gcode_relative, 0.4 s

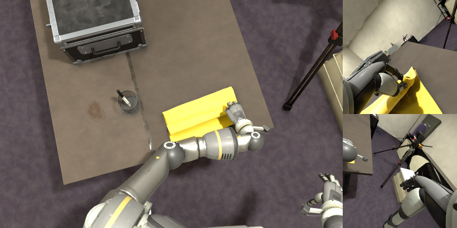R 632 -305 254, 0 0 -100, 100 0 0, 81, tips 13 -10 103, 18 89 104, 3 89 105, -11 90 102, -24 88 86. L 799 38 49, 24 30 -92, -58 -72 -39, 0, tips 19 -38 103, 21 -51 106, 3 -38 101, -8 -36 47, -18 -35 43. Camera 451 115 1181, 17 11 -98, 50 -87 -1

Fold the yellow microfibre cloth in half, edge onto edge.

T2 G91 G1 X-1.0 Y-1.7 Z-0.8 A1.2 B-1.1 C0.0 S0.0
